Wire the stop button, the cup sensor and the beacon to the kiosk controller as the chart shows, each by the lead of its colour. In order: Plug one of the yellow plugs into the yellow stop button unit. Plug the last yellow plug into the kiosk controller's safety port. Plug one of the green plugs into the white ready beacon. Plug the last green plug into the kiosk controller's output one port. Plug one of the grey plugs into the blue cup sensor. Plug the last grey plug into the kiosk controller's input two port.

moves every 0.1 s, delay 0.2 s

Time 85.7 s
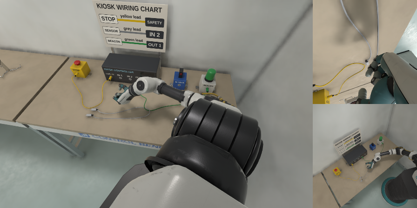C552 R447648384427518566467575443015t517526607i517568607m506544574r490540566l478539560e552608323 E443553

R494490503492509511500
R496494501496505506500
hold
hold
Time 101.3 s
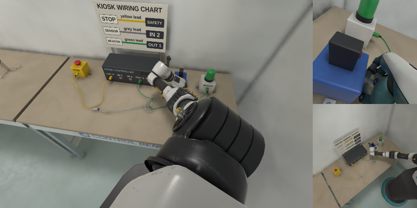C552 R538673415509596527596499471000t515537605i518560607m506546562r490544556l478542551e525607333 E443553

R500497498500492500500
R500497497500494500500
hold
hold
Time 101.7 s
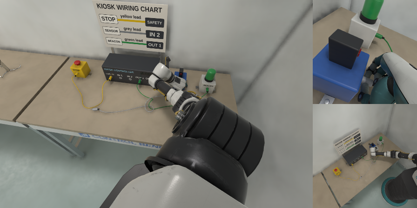C552 R538673414506596529598499480001t518537605i519560607m506546562r490544556l478542551e531609330 E443553

hold
Rt502510495i502490495
R500496500t499500500i500499500
R499490499t500498500i500502500
R499484498t500496500i499504499
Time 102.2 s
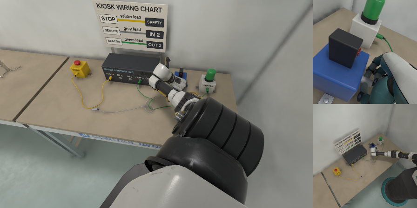C552 R538673414506596529598499482001t518537605i519560607m506546562r490544556l478542551e533610328 E443553

R498479491t500493499i499507499m500499503r500499502l500499501
R497478483t499491501m500498507r500498506l500500503
R497479474t499493501i499504501m500498507r500499504l500499503
R496483468m500499507r500497504l501498506
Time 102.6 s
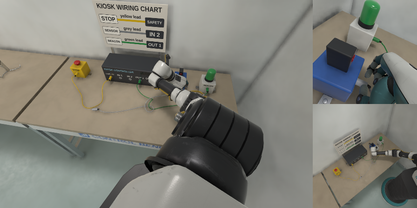C552 R537666412506595529598499482009t518531605i518566606m506545564r490543557l478541552e538609328 E443553

R496488471m500500505r500499504
R496492479t500499500m500500504r500499504l500500503
R497496488r500500502l500500502
R499498496499500500500r500500502
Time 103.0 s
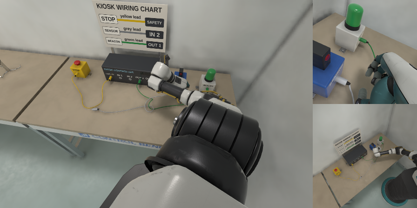C552 R536660401506595529598499482015t517526606i517568607m506543573r490540563l479539558e551606325 E443553

hold
hold
Rl500500501
B504502499
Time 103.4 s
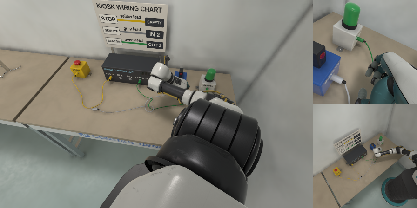C552 R535660399506596529598499482015t517525606i517568607m506543574r490540565l479539559e554605325 E443553

B510505496
B518509493
B525512491
B532515490
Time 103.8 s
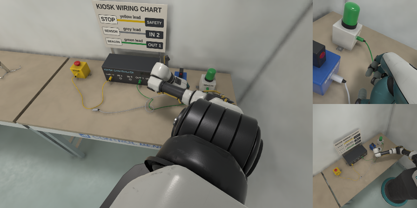C552 R535660399506596529598500482015t517525606i517568607m506543574r490540566l478539560e553605325 E443553

B538517488
B542520486
B546522484
B550523483
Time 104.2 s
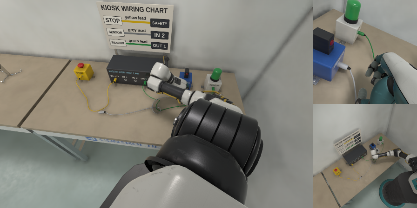C552 R534660399506596529598500482015t517525606i517568607m506543574r490540566l478539560e553605325 E443553

B552523482
B552524482
B552524482
R499498499 B549523483
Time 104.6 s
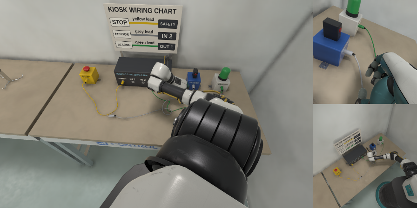C552 R535660399506596529598499482015t517525606i517568607m506543574r490540566l478539560e556605325 E443553

B546521484
B543520485
B538518487
B532515489
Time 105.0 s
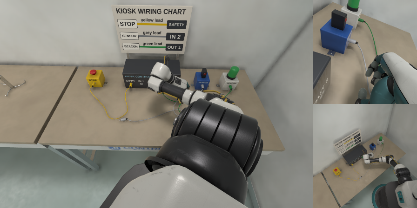C552 R536660399506596528598499482015t517525606i517568607m506543574r490540566l478539560e557605325 E443553

B526512491
B519509494
B512506496
hold
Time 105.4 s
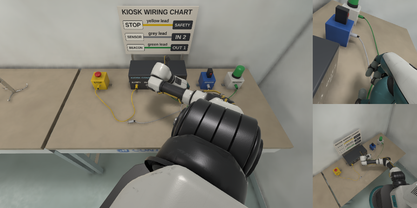C552 R536660399506596528598499482015t517525606i517568607m506543574r490540566l478539560e555605325 E443553

hold
R500498498500499500500 B500500500
R492498497501492500500
R482498495501483500500
